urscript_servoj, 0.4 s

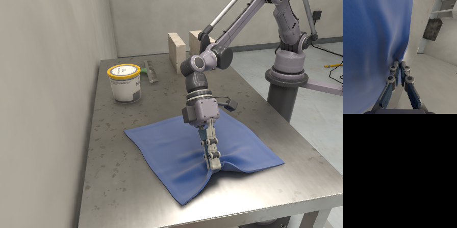R joints 12 48 118 38 71 13, 679 0 36, 44 50 -75, 35 67 65, 3. Camera 1103 192 460, -69 -50 -53, -57 82 -3
servoj([0.2028, 0.8415, 2.0584, 0.6596, 1.2364, 0.2225])
rq_move(247)

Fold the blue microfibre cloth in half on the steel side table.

servoj([0.0485, 0.9157, 1.8693, 0.3126, 1.2594, 0.4135])
rq_move(253)
